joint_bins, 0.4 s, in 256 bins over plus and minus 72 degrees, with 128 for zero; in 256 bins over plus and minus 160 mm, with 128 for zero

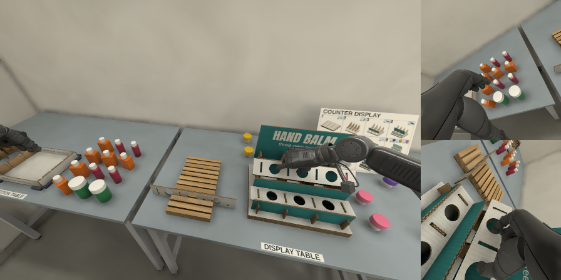R joints 67 76 -74 105 101 -45 -63, 465 -325 1019, 39 -10 -92, 25 97 0, 36, tips 15 12 124, 15 81 126, 6 45 63, -11 43 56, -22 42 50. L joints 67 96 -41 118 90 -78 25, 358 429 1215, 1 0 -100, -100 0 -1, 96, tips 15 12 123, 21 -106 124, 4 -106 125, -13 -107 122, -28 -104 102. Torso joints 387. Base. Head -3 39. Camera 76 -5 1491, 78 -5 -62, -6 -100 0

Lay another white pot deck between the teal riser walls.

126 128 127 127 128 130 127 54 128 128 128 128 128 128 128 128 128 128 128 128 128 128 128 128 128 128 128 128 128 128 255 128 128 128 128 128 128 128 128 128 128 128 128 128 128 128 128 128 128 128 128 128
